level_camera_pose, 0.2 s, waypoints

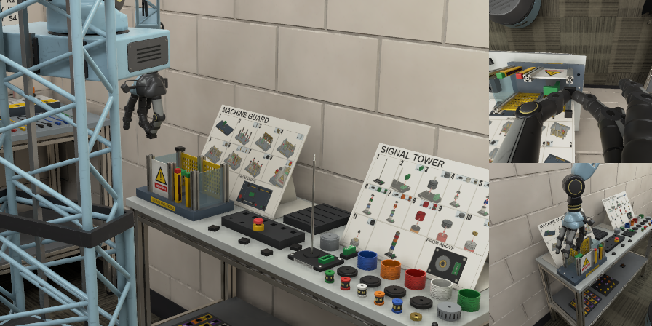R -293 567 2375, 0 100 0, -64 0 77, 1, tips 0 -12 176, 30 94 177, 0 13 179, -30 98 175. Camera 802, 0 28 96, 100 0 0
R427642844500600500436500577001t500500500i500500500m500500500r500500500

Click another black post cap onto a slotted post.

R427643844500600501436499576000t500524487i500501500m500463477
